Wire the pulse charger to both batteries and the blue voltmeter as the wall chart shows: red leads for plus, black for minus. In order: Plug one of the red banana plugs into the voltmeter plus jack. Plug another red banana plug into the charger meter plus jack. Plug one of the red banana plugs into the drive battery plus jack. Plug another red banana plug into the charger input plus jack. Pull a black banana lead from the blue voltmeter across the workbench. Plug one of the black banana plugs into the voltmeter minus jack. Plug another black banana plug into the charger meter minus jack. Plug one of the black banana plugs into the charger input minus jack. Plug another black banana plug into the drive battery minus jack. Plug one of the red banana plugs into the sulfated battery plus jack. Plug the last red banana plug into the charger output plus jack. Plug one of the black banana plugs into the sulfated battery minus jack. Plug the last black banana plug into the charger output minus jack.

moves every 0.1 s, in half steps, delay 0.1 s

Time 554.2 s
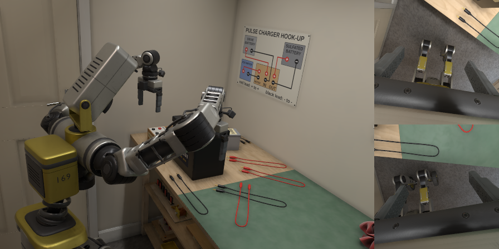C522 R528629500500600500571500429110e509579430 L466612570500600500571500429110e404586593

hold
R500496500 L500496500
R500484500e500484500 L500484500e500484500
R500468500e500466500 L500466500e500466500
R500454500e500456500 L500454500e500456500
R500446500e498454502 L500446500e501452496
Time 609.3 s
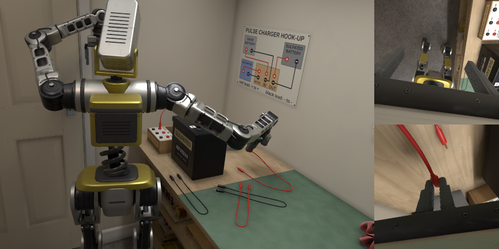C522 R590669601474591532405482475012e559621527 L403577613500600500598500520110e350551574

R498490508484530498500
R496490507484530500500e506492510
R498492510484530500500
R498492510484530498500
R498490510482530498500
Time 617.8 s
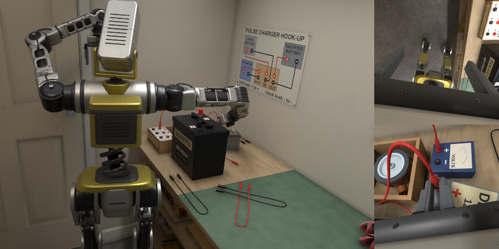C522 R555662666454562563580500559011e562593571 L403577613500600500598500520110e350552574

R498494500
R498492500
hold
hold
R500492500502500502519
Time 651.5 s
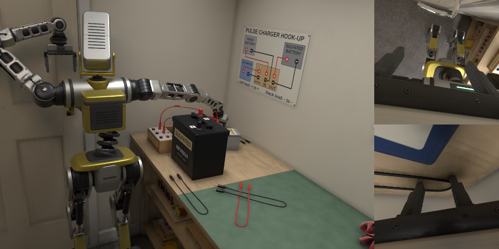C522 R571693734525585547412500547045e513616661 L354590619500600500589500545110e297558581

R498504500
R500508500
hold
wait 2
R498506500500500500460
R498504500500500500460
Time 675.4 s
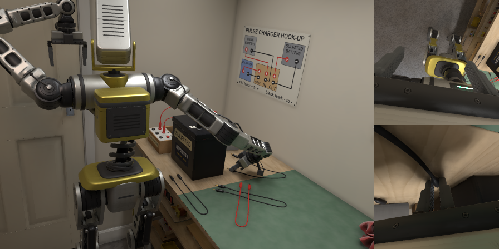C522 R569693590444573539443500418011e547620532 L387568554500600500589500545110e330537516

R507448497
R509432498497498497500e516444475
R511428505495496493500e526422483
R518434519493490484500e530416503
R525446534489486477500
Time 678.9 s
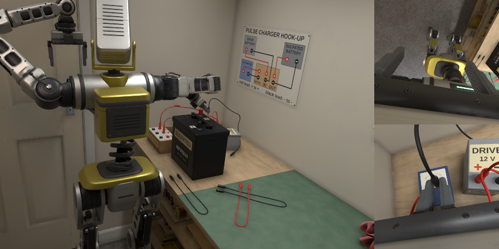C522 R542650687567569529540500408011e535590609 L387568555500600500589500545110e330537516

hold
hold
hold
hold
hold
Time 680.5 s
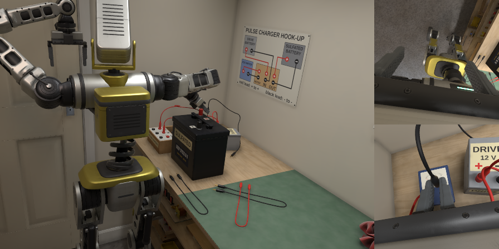C522 R542650687567568529540500408011e533583611 L387568554500600500589500545110e329536516

R500500500
hold
hold
hold
hold
R498508500500502498500
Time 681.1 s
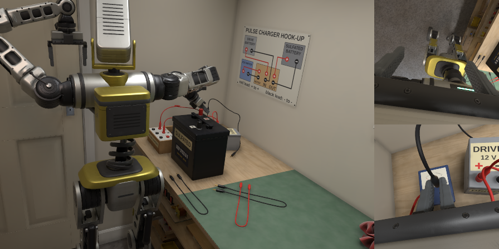C522 R542650687567569529540500408011e532580612 L387568554500600500589500545110e329536516

R496520499500506498500
R494530499500508500500
R494534499500510500500e478522514
R494536499500510500500
R495538497500508500500
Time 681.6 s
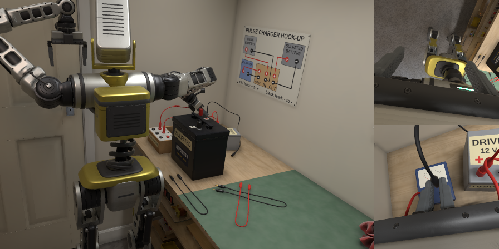C522 R541656687569568525534500406011e528583615 L387568554500600500589500545110e330536516

R497538497
R498538500
R500538500
R498538500
R500530500
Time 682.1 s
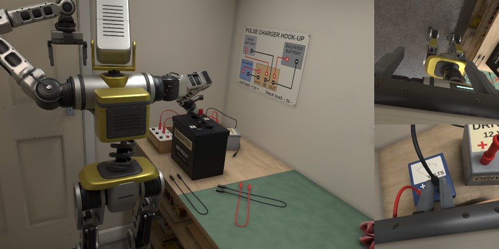C522 R540666687570568523531500405011e523589618 L387568554500600500589500545110e330537516

R500520500
R500510500
hold
R500500500
hold
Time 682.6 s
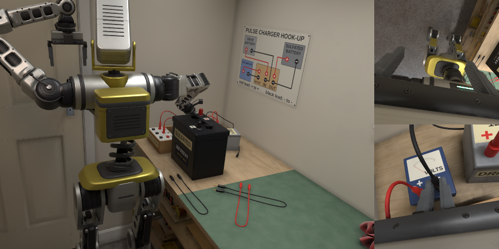C522 R540671686570568523531500405011e521591619 L387568554500600500589500545110e330537516

hold
hold
hold
hold
hold
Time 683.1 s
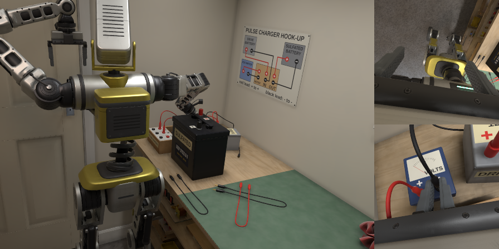C522 R540671686570568523531500405011e521591619 L387568554500600500589500545110e330537516

hold
hold
R502504500
R504508501
R502510502
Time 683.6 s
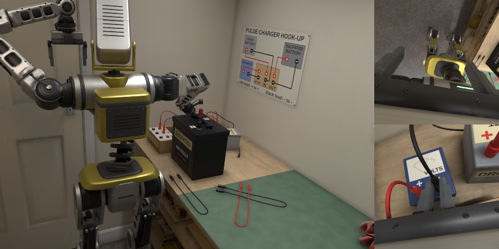C522 R540672686570568523531500405011e521591619 L387568554500600500589500545110e330537516

R500512502
R500512500
R500510498
hold
hold
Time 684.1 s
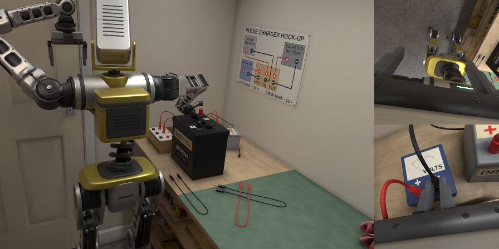C522 R540674687570568523531500405011e520593619 L387568554500600500589500545110e330537516

R500500500
hold
R500502500
R500508500
R500514500
R500520500
R500522500
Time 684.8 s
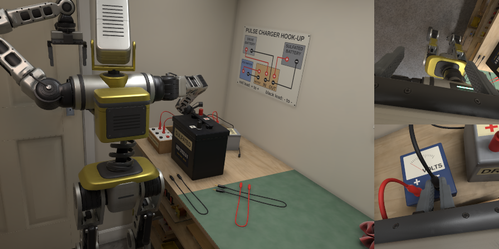C522 R540676687570568523531500405011e519594620 L387568554500600500589500545110e330537516

R500524500
R500528500
R500522500
hold
hold
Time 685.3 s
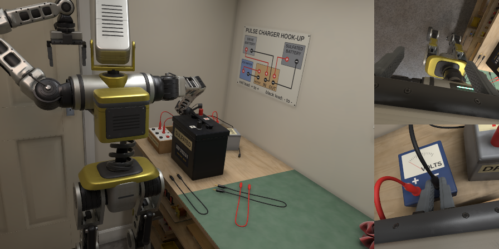C522 R540678687571567523531501405011e517596620 L386568554500600500589500545110e330537516

R502516500
R502510500
R502504500
R502500502
R502498502
hold
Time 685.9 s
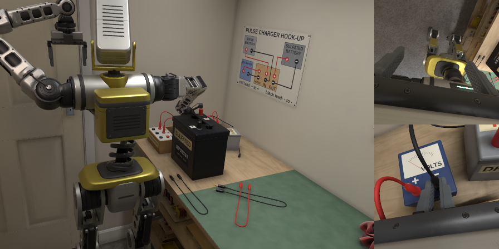C522 R541678687570568523531500405011e518595620 L387568554500600500589500545110e330537516

hold
R502498500500500500516
hold
hold
hold
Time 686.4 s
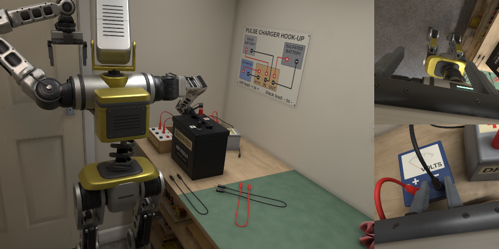C522 R541677687570568523531500405027e518595620 L387568554500600500589500545110e330537516

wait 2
R484492496
R473480492
R475464492500500498500
R485454495
R491446496
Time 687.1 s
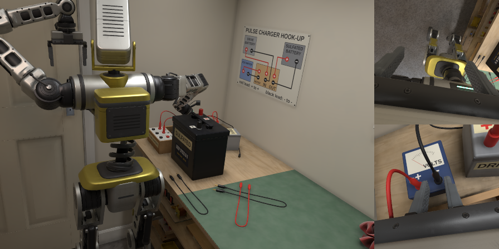C522 R536672685570568523531500405027e520592619 L387568554500600500589500545110e330537516

R495440497
R497436497500502502500
R498436498499504504500
R501438496497506503500
R505440495497508505500
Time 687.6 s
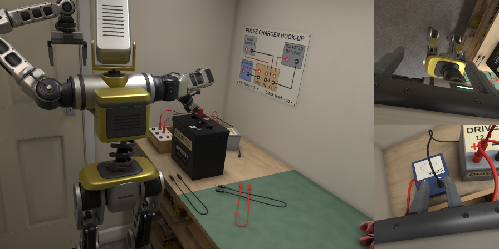C522 R535655685569569522530500405027e526584616 L387568554500600500589500545110e330537516

R505440495498508508500
R505442495498508508500
R505456495499508506500
R503470497499506504500
R503486497
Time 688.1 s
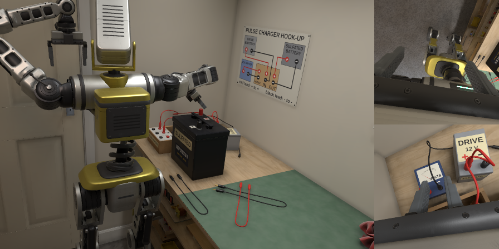C522 R536641683566574516523500403027e531580613 L387568554500600500589500545110e330537516

hold
R500500500
hold
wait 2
R505494495499508504503
R509488490500516508500
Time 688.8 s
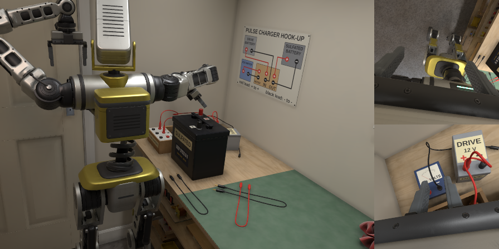C522 R536640683566574515522500403027e531579613 L387568554500600500589500545110e330537516

R514482485501522513500
R517480479502528517500
R517482477502530517500
R517484477502530517500
R520486476502530517500
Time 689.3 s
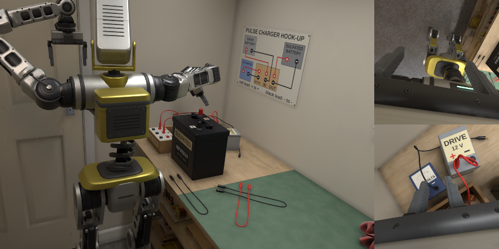C522 R540635679558581503501503400030e534578611 L387568554500600500589500545110e330537516

R520486476502530517500
R520488476500530516500
R519490478500530516500
R519494478503530515500
R520496476503530515500
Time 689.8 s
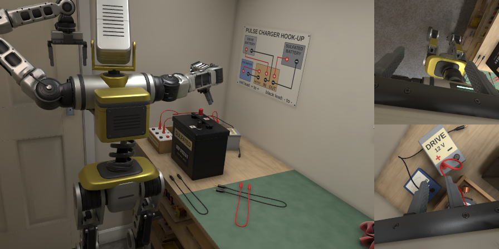C522 R545632672543589490473502404030e537578607 L387568554500600500589500545110e330537516

R522500474503530515500
R524500475503530513500
R526502475504532509500
R529504474505534505500
R531508472505534503500
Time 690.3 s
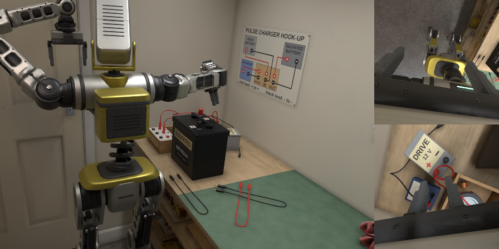C522 R551632665528594483446500416030e541579603 L387568554500600500589500545110e330537516

R533510473505532503500
R535512473505532503500
R535514471505534503500
R535516471505534503500
R535518471505532503500
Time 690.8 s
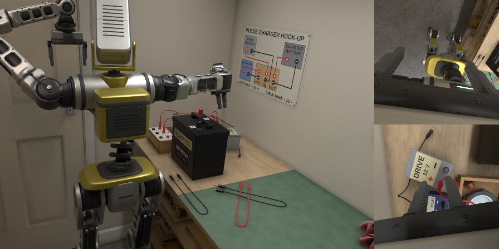C522 R560635658519596480423502437030e547582597 L387568554500600500589500545110e330537516

R533522471505532505500
R533524471505534505500
R533524471505534503500
R531524470507534504500
R530526468507534504500
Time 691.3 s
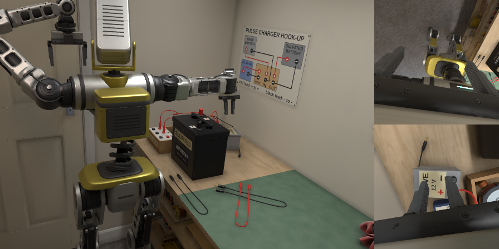C522 R569640650509598481407501464030e551584590 L387568554500600500589500545110e330537516

R527528469505532503500
R526530469504532501500
R523536470504534501500
R521546470506534501500
R522558468506534499500
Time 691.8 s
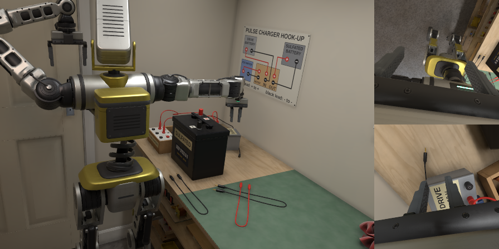C522 R577649642501599484400500495030e555587582 L387568554500600500589500545110e330537516

R521568470504534499500e505516477
R521576470504534499500
R521582470504532499500
R520582468504532499500
R514566476504526499500
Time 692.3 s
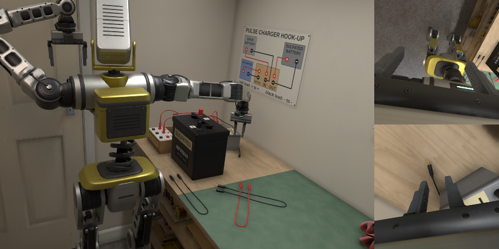C522 R582668633497599489403500526030e556589577 L387568554500600500589500545110e330537516

R510548484504518499500e497494514
R506524493
R503506497500502500500
hold
hold
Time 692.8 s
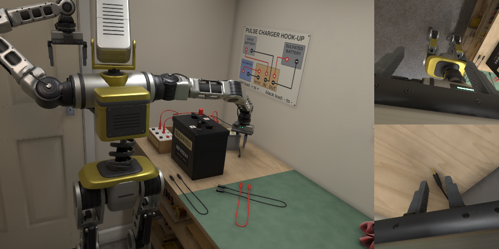C522 R585678629496600492408500540030e556589579 L387568554500600500589500545110e330536516

R500510502
R503520505
R506524508
R506526508498498500500
R505530507
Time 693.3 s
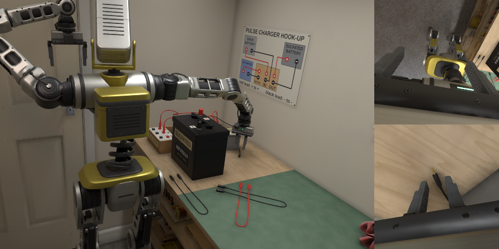C522 R585682630496600491408500540030e553587586 L387568554500600500589500545110e330536516

R502534509
R502536509
R503536507e476548525
R501532504
R502524500
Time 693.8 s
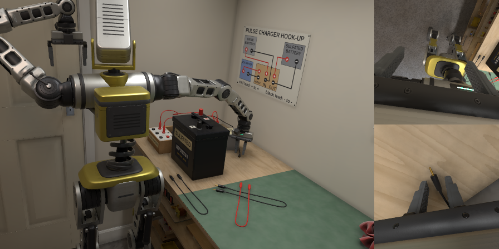C522 R586692632496599490408500539030e544597598 L387568554500600500589500545110e330536516

R502514500
hold
hold
R500500500500500500470
hold
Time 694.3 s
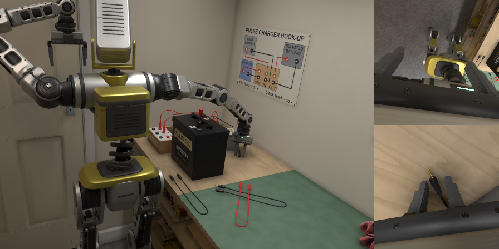C522 R586694632496599491408500539028e543600599 L387568554500600500589500545110e330536516

hold
hold
hold
hold
hold
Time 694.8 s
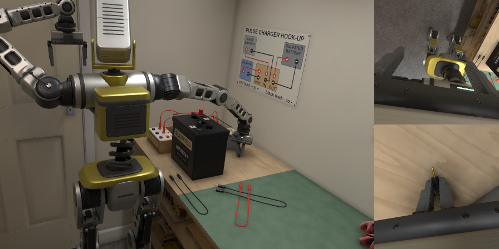C522 R586694632496599491408500539011e543600599 L387568554500600500589500545110e330536516

R501476494498500500500
R499452485e543434465
R496436483
R494428488
R495422493
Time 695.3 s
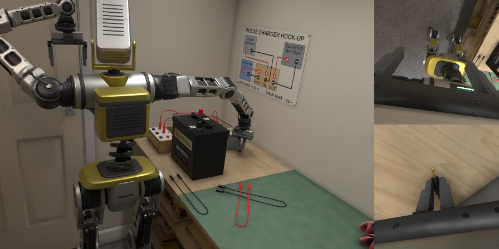C522 R586682630496599490408500539011e552586587 L387568554500600500589500545110e330536516

R500414500502500500500e528468439 Le502500500
R498408508502502498500
R496402518502502498500
R489402528502502498500
R488404534
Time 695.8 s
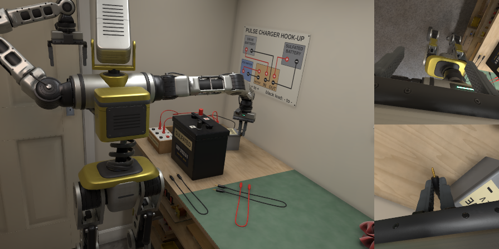C522 R585659633497600493408500540011e557580576 L387568554500600500589500545110e330536516

R485412540502502498500
R482420543
R479434547502502500500
R477448548502502500500
R472464551505504497500
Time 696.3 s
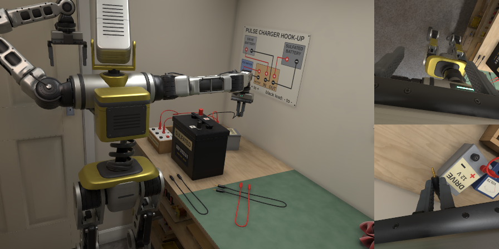C522 R581637644498600496409500543011e556578578 L387568554500600500589500545110e330536516

R467474556510506494500
R455480562512508492500
R442482565514508491500
R429484568514508491500
R422484571514510493500
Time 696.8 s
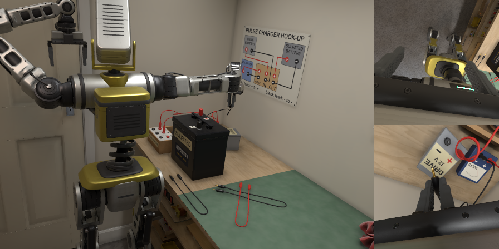C522 R569630660505600506412501548011e553580585 L387568554500600500589500545110e330536516

R417486569512510492500
R414488565512510491500
R413488556514508491500
R417490549514508493500
R422492538514508493500
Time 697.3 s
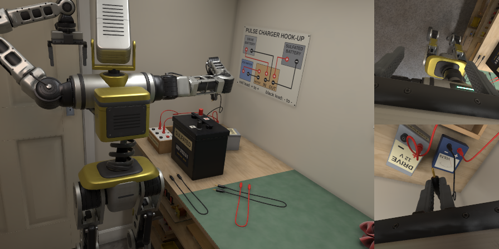C522 R546626677513598518417501556011e548584595 L387568554500600500589500545110e330536516

R425496524514510493500
R428498508514508491500e494496509 Le500500500
R430500494512508491500
R423502487512508491500
R416508481511508488500
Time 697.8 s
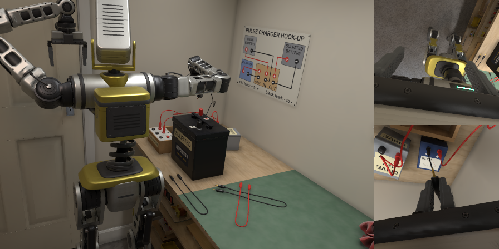C522 R524626680524593529422500563011e544585600 L387568554500600500589500545110e330536516

R411510476511506488500
R406510471513506489500
R407512469513508489500
R409514467510508490500e461510538
R413516468510508490500
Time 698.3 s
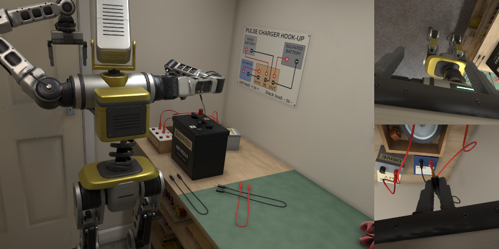C522 R499629672536585537427501568011e536588608 L387568554500600500589500545110e330536516

R416516471513508489500
R424518473513508489500
R431516478513508489500
R440520482514508485500e441510536
R450524487517508481500e434498536
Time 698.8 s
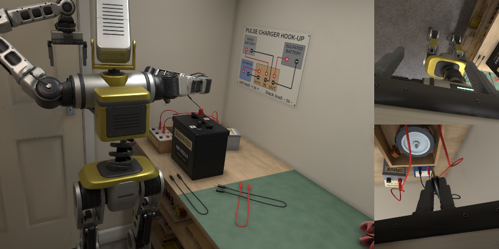C522 R481633666547577544432500573011e525592617 L387568554500600500589500545110e330536516

R455530492519508478500e428492535
R457538490518508475500e419484533
R461542491518506475500e411480529
R465546492520506476500e406484524
R473548494520508476500e404496517
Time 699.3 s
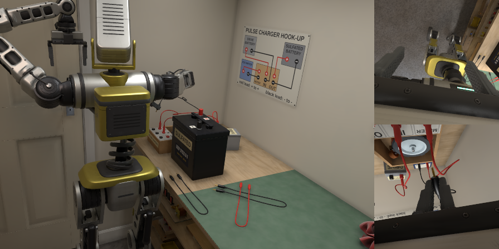C522 R469642663565556552437501578011e504590626 L387568554500600500589500545110e330536516

R479546495520508476500e404506509
R485546495520506476500e407516502
R491546496520504476500e419526494
R494546499518502475500e423536489
R494546499518502473500e424544481
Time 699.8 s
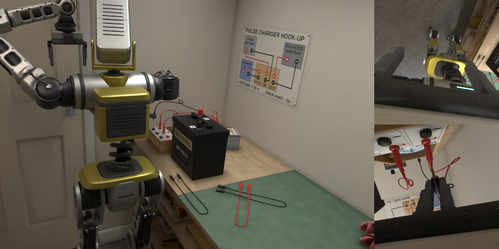C522 R465655662578529556442500582011e479592627 L387568554500600500589500545110e330536516

R496538499515500477500
R498528500510500484500e461536481
R500516498506500493500
R498506498
R500502500
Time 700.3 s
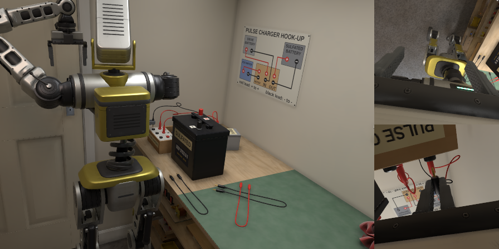C522 R464663662581511557443500582011e466602623 L387568554500600500589500545110e330536516

hold
R500500500
hold
R500500500500500498500
hold
R502502500
R504502501
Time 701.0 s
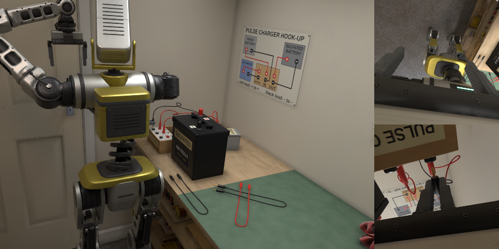C522 R464663662581510557443500582011e465603623 L387568554500600500589500545110e330536516

R503504503
R503506503
R502506500
hold
hold
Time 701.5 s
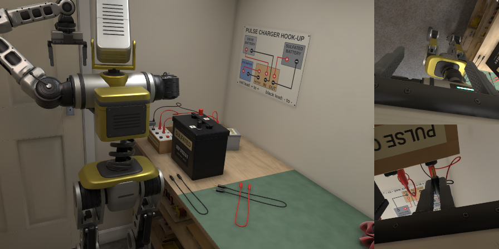C522 R465664662582510557443500582011e466603622 L387568554500600500589500545110e330536516

hold
R498502502
hold
R500504500
R500504500
R500506500
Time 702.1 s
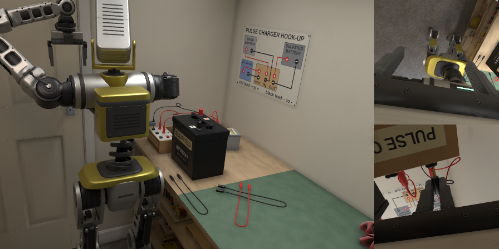C522 R465665662581510557443500582011e465604622 L387568554500600500589500545110e330536516

R500508500
hold
hold
hold
R500508502
R500514502
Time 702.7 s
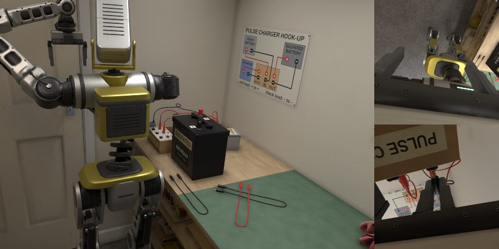C522 R465666662581510557443500582011e465605622 L387568554500600500589500545110e330536516

R500518502
R500520502
R500522502
R502526502
hold
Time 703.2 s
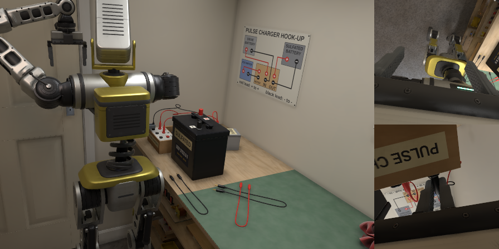C522 R465669662582509557443500582011e464608620 L387568554500600500589500545110e330536516

hold
hold
R500514502
R500508502
R502502502
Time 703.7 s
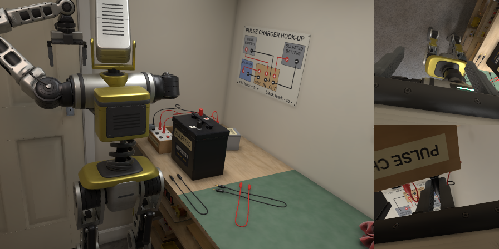C522 R465669662582508557443500582011e463609620 L387568554500600500589500545110e330536516

R502498502
R500496502
R500496502
hold
hold
R500496502502500500519
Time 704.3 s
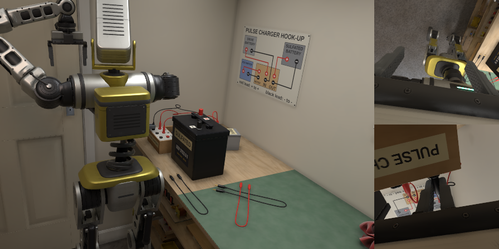C522 R465669662581511557443501582011e464607621 L387568555500600500589500545110e330536516

hold
hold
hold
hold
hold
R485500486495500505500
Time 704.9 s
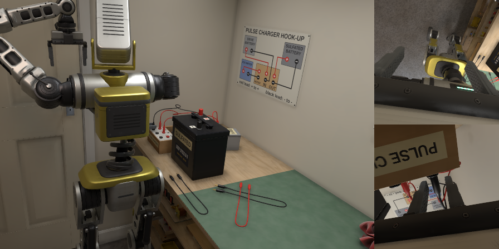C522 R465668663581510557443500582030e464607621 L387568554500600500589500545110e330536516

R467498474490500510500
R461492471486500517500
R465488474483500523500
R470484479482502525500
R475482484484502525500
